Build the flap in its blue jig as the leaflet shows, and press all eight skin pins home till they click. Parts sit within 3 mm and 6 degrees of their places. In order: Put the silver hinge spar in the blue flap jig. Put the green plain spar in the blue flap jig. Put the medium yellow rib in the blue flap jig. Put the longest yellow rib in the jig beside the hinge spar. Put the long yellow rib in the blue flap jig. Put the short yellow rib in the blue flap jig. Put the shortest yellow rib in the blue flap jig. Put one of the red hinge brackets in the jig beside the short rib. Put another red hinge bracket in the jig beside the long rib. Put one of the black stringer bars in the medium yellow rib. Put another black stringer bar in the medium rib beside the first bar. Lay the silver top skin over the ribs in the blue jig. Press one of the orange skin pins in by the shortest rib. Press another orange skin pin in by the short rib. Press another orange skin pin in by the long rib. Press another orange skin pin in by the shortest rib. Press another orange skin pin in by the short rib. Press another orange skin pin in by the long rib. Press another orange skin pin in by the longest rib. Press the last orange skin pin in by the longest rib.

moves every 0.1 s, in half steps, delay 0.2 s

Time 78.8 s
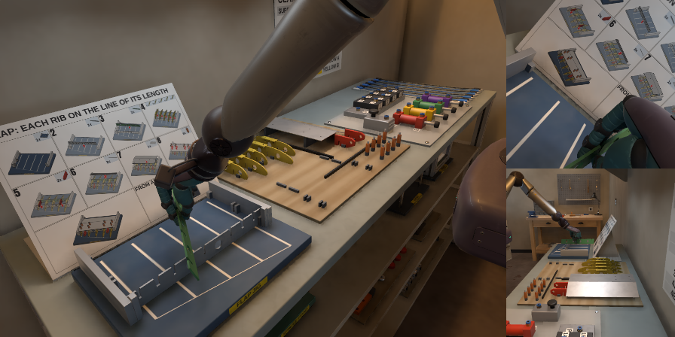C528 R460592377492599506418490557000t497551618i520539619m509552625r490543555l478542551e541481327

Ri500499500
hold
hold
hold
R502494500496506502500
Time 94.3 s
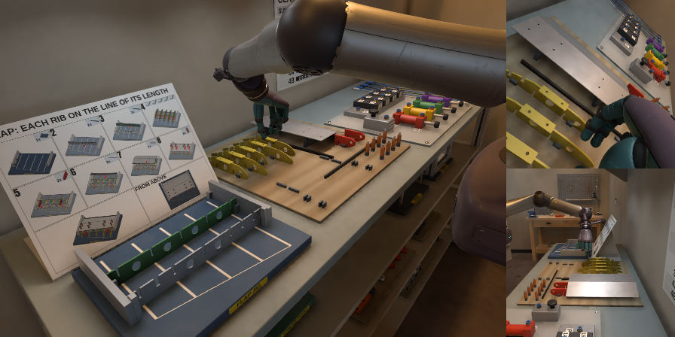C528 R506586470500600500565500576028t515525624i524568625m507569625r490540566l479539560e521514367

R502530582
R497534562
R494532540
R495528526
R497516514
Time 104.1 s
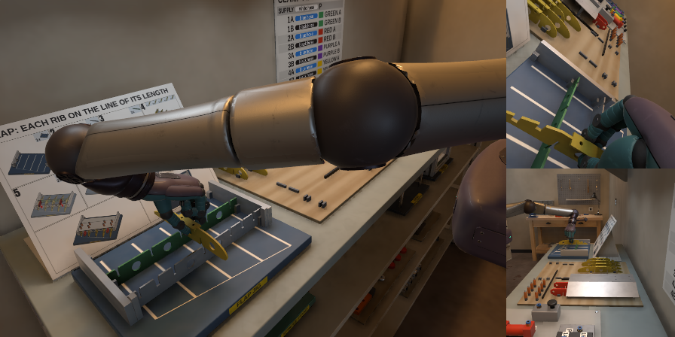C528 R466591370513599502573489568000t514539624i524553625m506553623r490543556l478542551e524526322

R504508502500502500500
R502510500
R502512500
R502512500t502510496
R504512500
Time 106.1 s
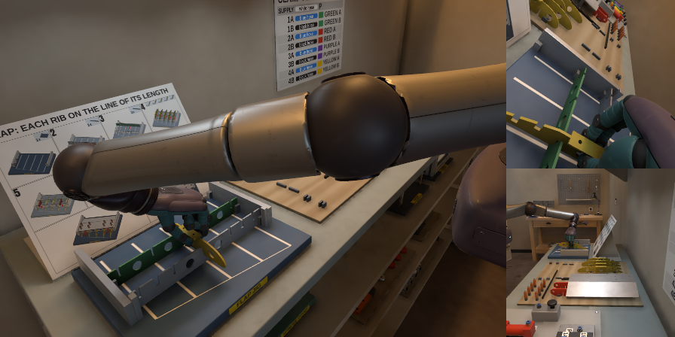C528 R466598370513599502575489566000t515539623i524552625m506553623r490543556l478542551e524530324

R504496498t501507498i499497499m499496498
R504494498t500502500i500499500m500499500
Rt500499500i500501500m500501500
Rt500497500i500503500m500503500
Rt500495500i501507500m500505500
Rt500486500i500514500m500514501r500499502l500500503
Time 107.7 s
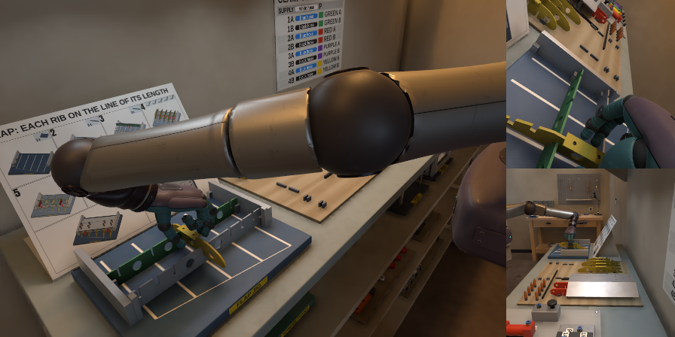C528 R466596370513599502575489566030t515524624i524570626m506569625r490539565l479539559e524529323

R504478502
R504484502
hold
hold
hold
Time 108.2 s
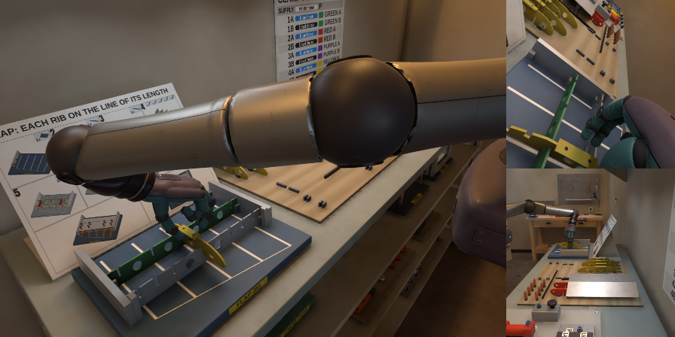C528 R466592370513599502575489566030t515524624i523570626m506569625r490540566l479539560e524526323

R502498500
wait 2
R504498500498498502500t500501500i500498499
R504498500496496504500t500506499i500496499m500498499r500500498l500500498
R506498500494492506500t500504500i500495500m500496500r499500500l500500499
R506498500492488508500r500500501
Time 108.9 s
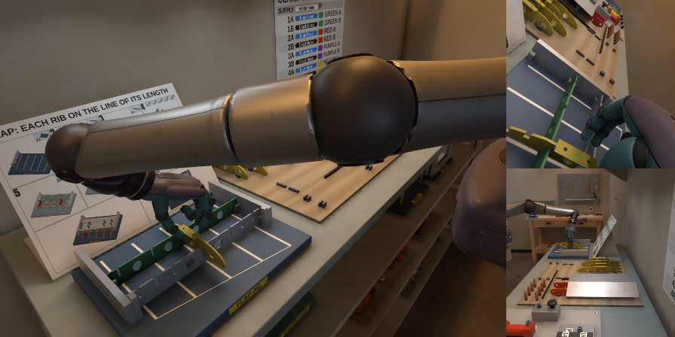C528 R466591370512599502574489566029t515525624i523568625m506569625r490540566l479539560e524526323

R506498500491486510500t500502501i500496500m500497501r500500501l500500501
R506498502491486510500i500495500m500496501
R506496502492488508500t500504500m500496500
R504496502494492506500t500505500i500496500m500495500
Rt500505500i500495500m500495500
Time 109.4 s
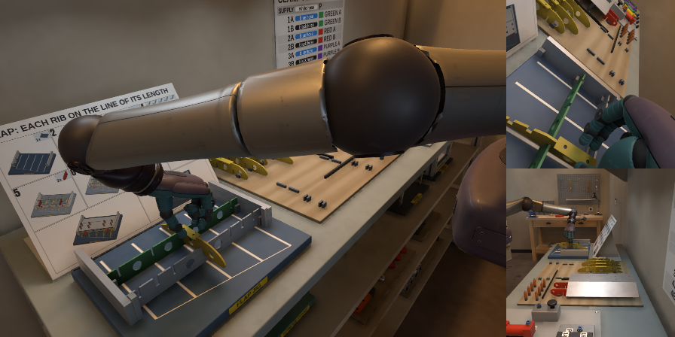C528 R466591370507600498570496571019t515529624i523562625m506564625r490540566l478539559e527522318

R504498500498498502500t500504500i500495500m500495500
Rt500504500i500495500m500495500
Rt499504500i500495500m500495500
Rt499505500i500496500m500495500
Rt500505500i500497500m500496500
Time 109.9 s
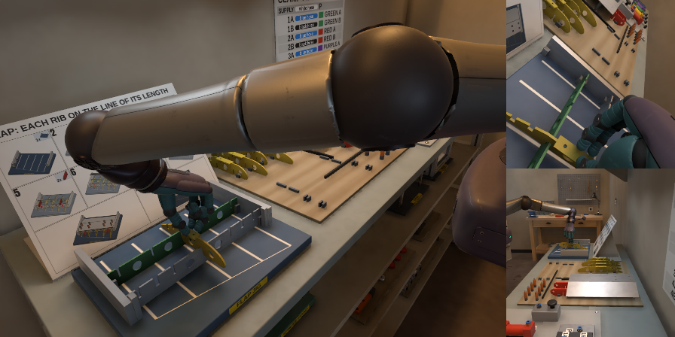C528 R467591370505600495567500574003t515536624i524554626m506556626r490540566l478539560e528520317

Ri500499500m500499500
Rt501504498i499497499m500497498r500500499l501500499
R502500500t501509496i499495498m499495497r500500497l501500497
R502502500t501512495i498493497m499493496
R502504500r500500497l501500497
R502506498t502510496r500500497l501500498
R502508498r500500497l500500498
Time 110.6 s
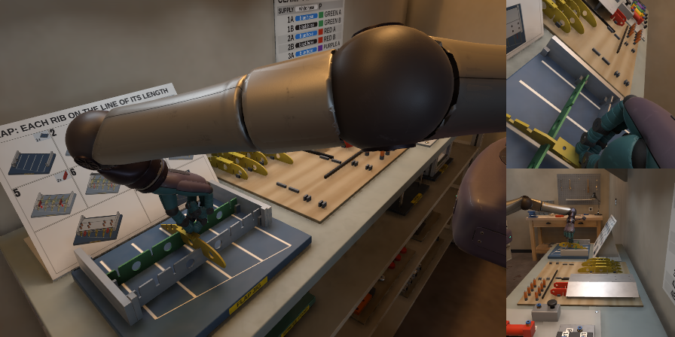C528 R467591370505600496567500574000t515543623i523550625m506552625r490540564l479539557e528520317

R502512498r500500497l500500498
R504514498r500500497l500500498
R504518498r500501497l500501498
R502498500l500501498
hold
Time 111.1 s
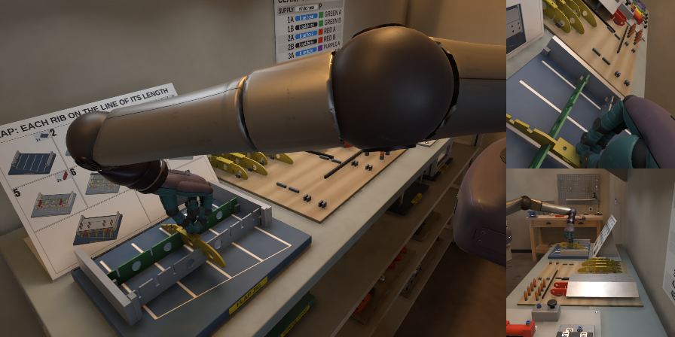C528 R467591370505600496567500574000t514544623i523550625m506552625r490540560l479539554e528520317

Rr500501499l500501499
hold
Rr499501499l500501499
Rr499501499
R504500498
Rr500501499
R504502498
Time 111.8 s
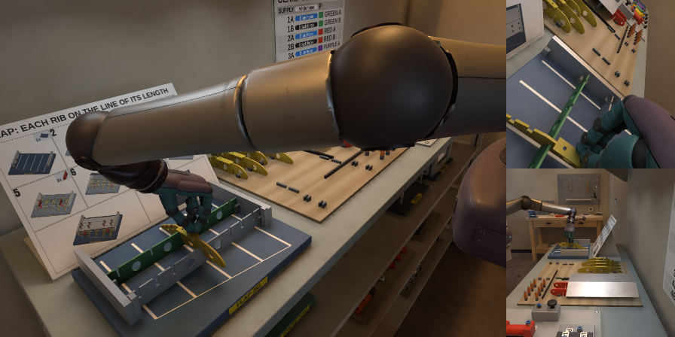C528 R467591370505600496567500574000t514544623i523550625m506552625r490542556l478542551e528520317

hold
R506502496
hold
R508502496
hold
R508504498
hold
R508502500
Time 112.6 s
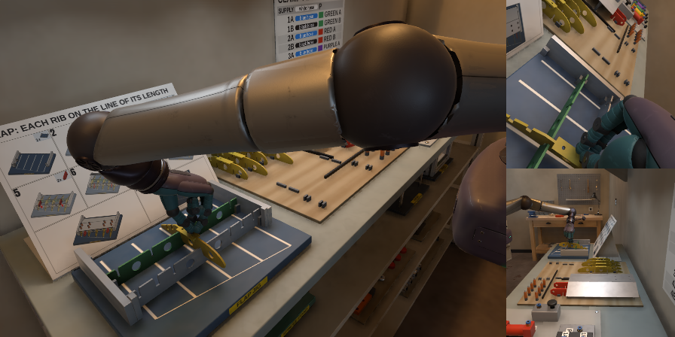C528 R467591370504600496567500574000t515544623i523550625m506552625r490543556l478542551e528519316

hold
R506504502
R506504502
R506502502
hold
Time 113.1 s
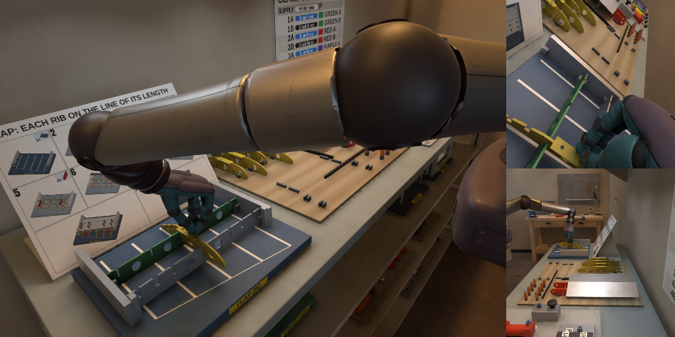C528 R467591370504600496567500574000t515544623i523550625m506551625r490543556l478542551e528519316

R506504502
hold
hold
R506502502
hold
R504502500
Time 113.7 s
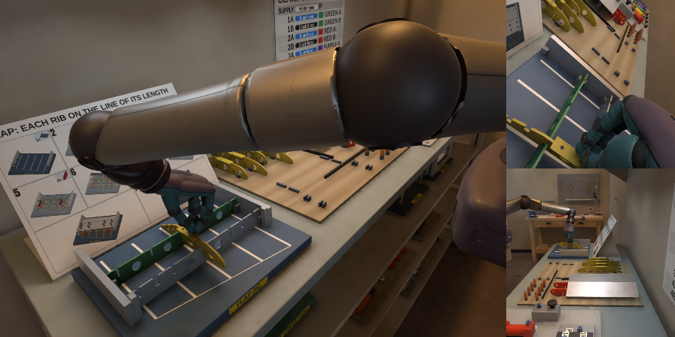C528 R468591370504600495567501574000t515544623i523550625m506551625r490543556l478542551e528519316

R504504500
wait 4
R504502502
hold
hold
R504500502
R504496500
R504496494t501503499i500499499m500500499r500499502l500499501
R503496488t501492501i501510501m501509500r500498506l501498505
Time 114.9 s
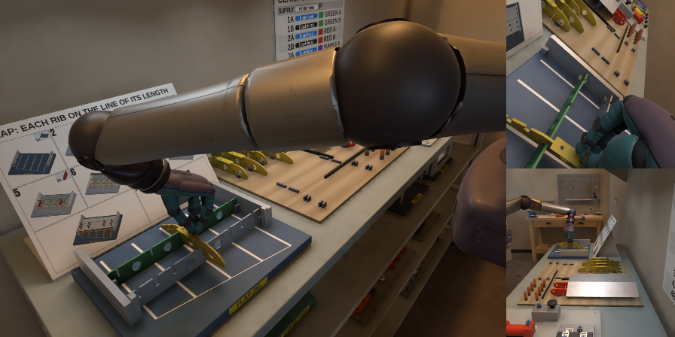C528 R467591370504600495567500574000t515544623i523550625m506551625r490543556l478542551e528519316

R503498488t500484501i501514500m500511500r500497506l501498507
Ri500512500m500513501r500499507l501499506
Ri500508500
R504502500r500501503l500500502
R504508500
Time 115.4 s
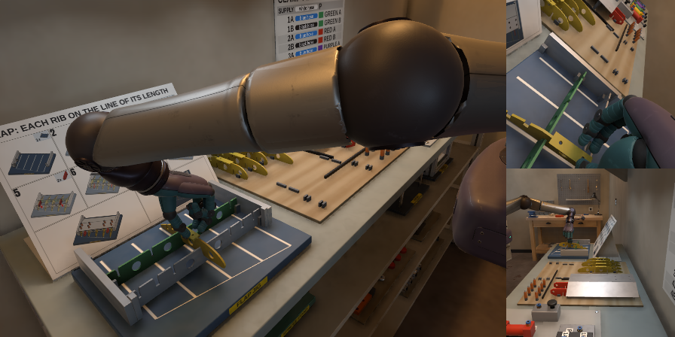C528 R467591369505600495567500574012t515533624i524561625m506560624r490540562l479539557e529519315

R502514502r500500501
R502516502
R502514502
hold
R502504500
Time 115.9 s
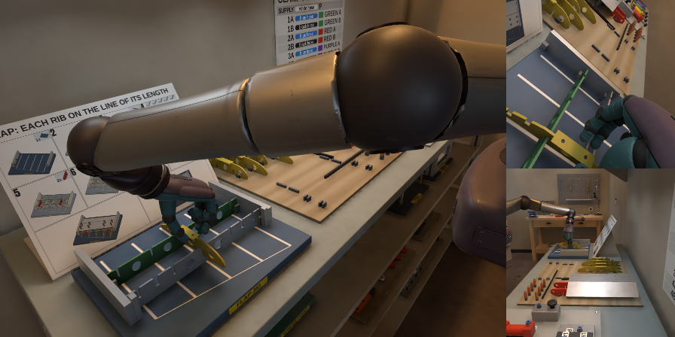C528 R468593368505600495567500574024t515528624i524566626m506567625r490540566l479539559e528520315

R504502502
R506500502
R508498504
R508498504
R508498504
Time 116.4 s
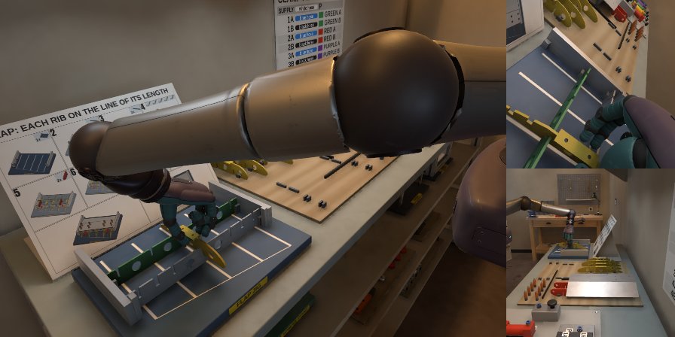C528 R468594369505600495567500574024t515528624i524566626m506567625r490540566l479539559e528520315

R508498506
R508498506
hold
R506498504
R506498504
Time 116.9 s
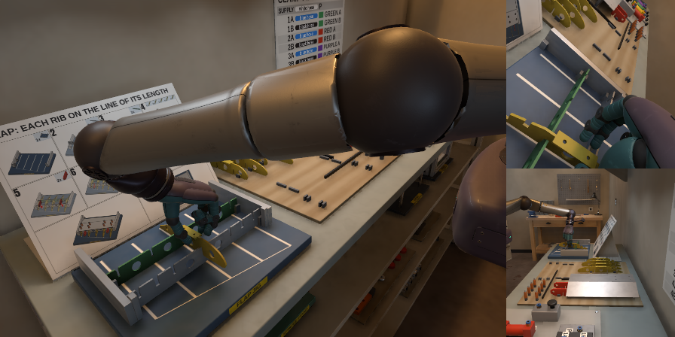C528 R469594369505600495567500574024t515527624i524566626m506567625r490540566l479539559e529520315

R506498504
R506498504
hold
hold
hold
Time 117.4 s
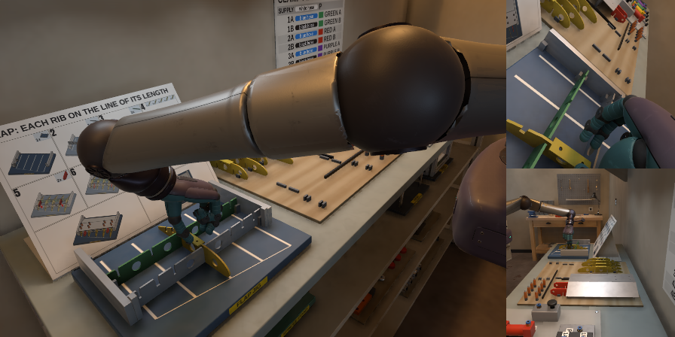C528 R469594370505600495567500574024t515527624i524566626m506567625r490540566l479539559e529520315

R502488500
R504478502
R508464510
R517456521502500502500
R530456545508500504500
R545460568512500505500e517478479
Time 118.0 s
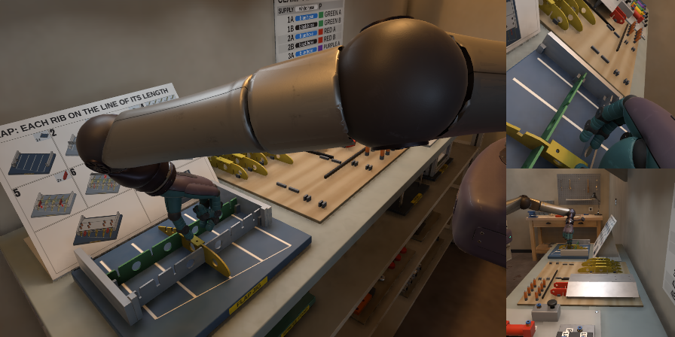C528 R470592371505600495567500574024t515527624i524566626m506567625r490540566l479539559e529518315

R556470589512500505500e513482485
R561476603e506484498
R563486609
R564492613
R564498615
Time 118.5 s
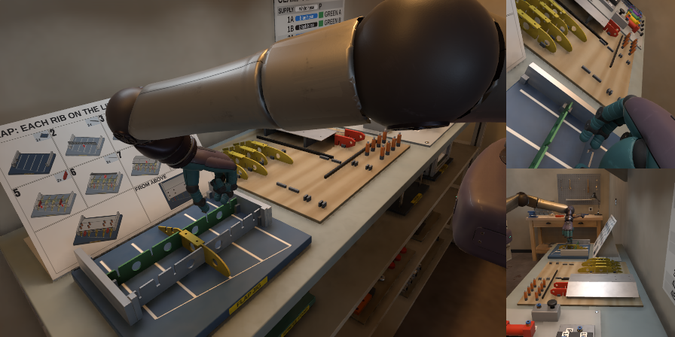C528 R476586381502600501567498574024t515527624i524566626m506567625r490540566l479539559e531513312

R564498615
R564498617
R566498617
R566498615e480496549
R564498615
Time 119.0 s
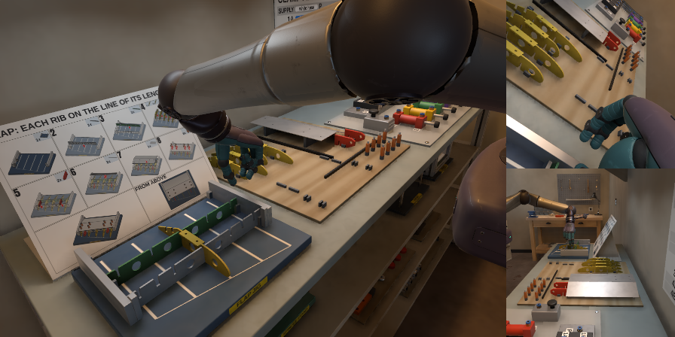C528 R489585406502600501567498574024t515527624i524566626m506567625r490540566l479539559e529510319

R558498615
R550500618
R536502622
R522506627
R510508630
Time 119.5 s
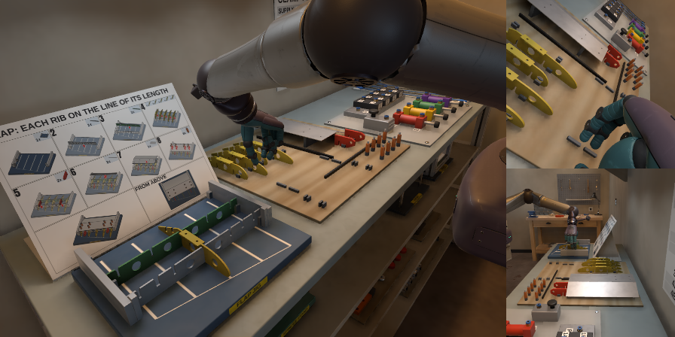C528 R500585428502600501567498574024t515527624i524566626m506567625r490540566l479539559e525508331

R505510632
R500508630
R500508628
R500506626e498538616
R500508624
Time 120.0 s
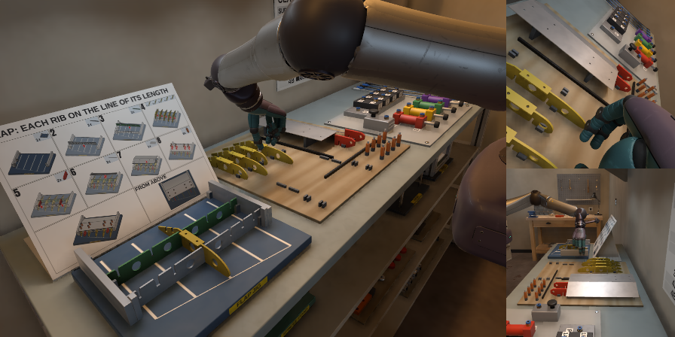C528 R503586453502600501567497574024t515527624i524566626m506567625r490540566l479539559e521512352

R498516612
R495522594
R491532569
R488536545
R489534529
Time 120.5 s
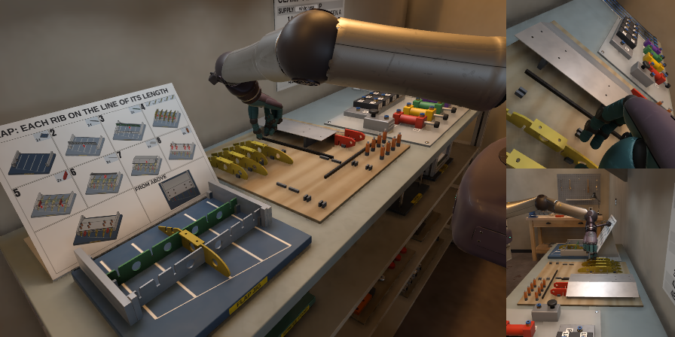C528 R502589476502600502567497574024t515527624i524566626m506567625r490540566l479539559e522519374

R491528516
R496516510
hold
R502502502
hold
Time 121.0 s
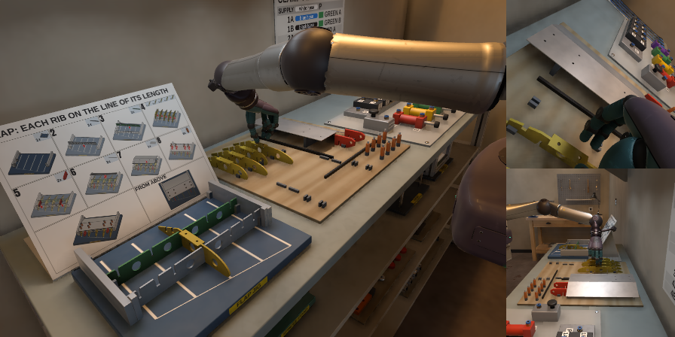C528 R500595482502600502567497574024t515527624i524566626m506567625r490540566l479539559e523525382

hold
R502504500
R504510500
R504518502502500500500
R504522502
R504522502
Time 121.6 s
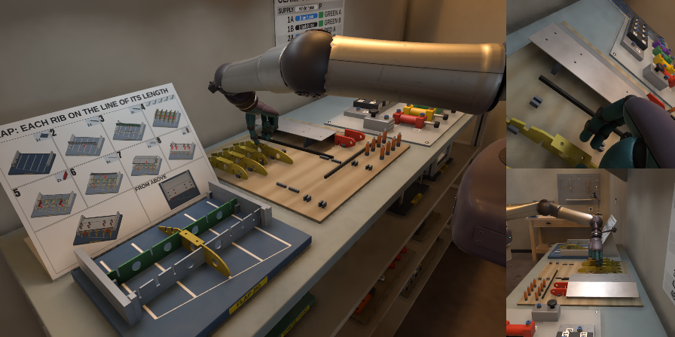C528 R500596483502600502567497574024t515527624i524566626m506567625r490540566l479539559e523526383

R504518500
R504512500
hold
hold
hold
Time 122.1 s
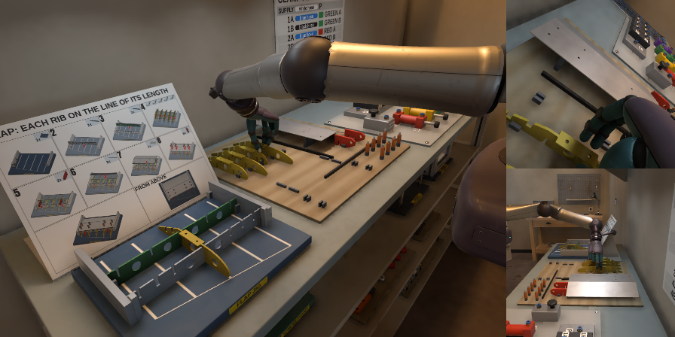C528 R500600483502600503567497574024t515527624i524566626m506567625r490540566l479539559e523528383

hold
R502496500
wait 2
R504496500
Rt500504501i500494500m500495500
hold
Rt500504500i500494500m500495500
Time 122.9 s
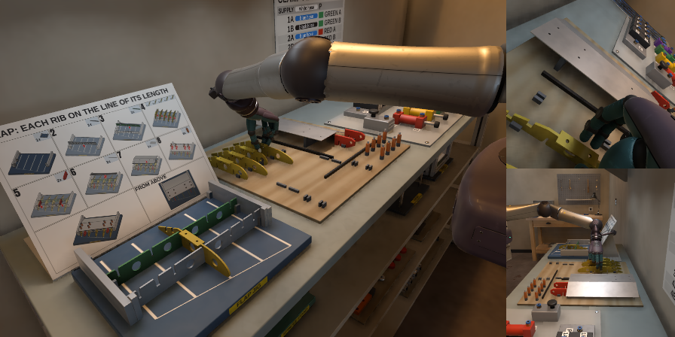C528 R500600483502600503567497574024t515528624i524566626m506566625r490540566l479539559e523528383

Rt500506500i500494500m500495500
Rm500495500
Rt500500499i499499500m500497500
Rt501506498i499496499m500499499r500500499
R502500500t501511497i499494498m500497498r500500497l500500498
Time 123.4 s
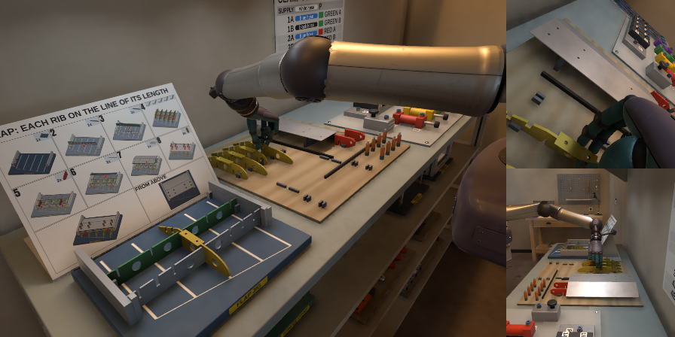C528 R500600483502600503567497574013t515531625i525559626m506559626r490540566l479539559e523528383

Rl501500497
Rt501511497i499493498m500496498r500500497
Rr500500497l501501498
Rr500500497l500500498
Rr500500497l500500498
